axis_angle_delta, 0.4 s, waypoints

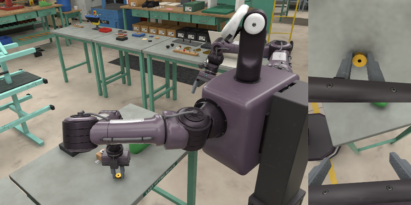R 491 -306 158, 0 50 -87, 100 0 0, 110. L 420 295 13, 0 0 -100, -68 -73 0, 25. Base. Camera -341 675 820, 69 -54 -48, -64 -77 -5

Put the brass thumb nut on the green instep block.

right position: 0.0 0.0 0.0
left position: 0.0 -0.1 0.3; rotation: 0.51 -0.85 -0.12 0.2; gripper: 0.0
base: 0.0 0.0 0.0
